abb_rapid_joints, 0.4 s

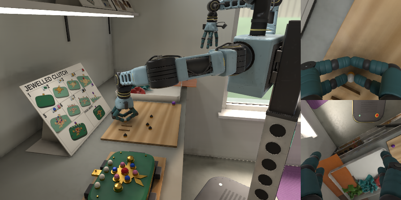R joints -1 140 24 115 -36 84 123, 365 -248 327, 0 0 -100, 0 100 0, 112, tips 19 -66 131, 19 66 131, -19 66 131, -19 -66 131. L joints 84 68 -101 93 -92 65 -97, 501 366 13, 12 -7 -99, -52 -85 0, 0, tips 19 6 108, 19 -7 108, -19 -13 109, -19 13 109. Torso joints 631. Base. Camera -167 1001 476, 58 -73 -36, -78 -62 0
T_ROB_R: MoveAbsJ [-0.8,140.3,23.6,114.8,-36.4,84.1,123.4], vmax, fine, tool0;
T_ROB_R: g_MoveTo 111.7;
T_ROB_R: Set_thumb [18.6,-65.8,131.2];
T_ROB_R: Set_index [18.6,65.7,131.2];
T_ROB_R: Set_middle [-18.6,65.7,131.2];
T_ROB_R: Set_ring [-18.6,-65.7,131.2];
T_ROB_L: MoveAbsJ [84.1,68.0,-101.1,92.6,-92.3,65.3,-96.5], vmax, fine, tool0;
T_ROB_L: g_MoveTo 0.0;
T_ROB_L: Set_thumb [18.6,5.9,108.1];
T_ROB_L: Set_index [18.6,-6.5,107.9];
T_ROB_L: Set_middle [-18.6,-12.8,109.3];
T_ROB_L: Set_ring [-18.6,12.8,109.1];
Set_torso [630.6];
Set_base [0.0,0.0,0.0];

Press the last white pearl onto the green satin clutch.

T_ROB_L: MoveAbsJ [84.7,68.3,-100.7,92.8,-92.0,66.3,-96.7], vmax, fine, tool0;
T_ROB_L: Set_thumb [18.6,5.2,107.6];
T_ROB_L: Set_index [18.6,-3.8,106.2];
T_ROB_L: Set_middle [-18.6,-8.3,106.1];
T_ROB_L: Set_ring [-18.6,8.2,106.2];
Set_base [-0.1,0.1,0.0];
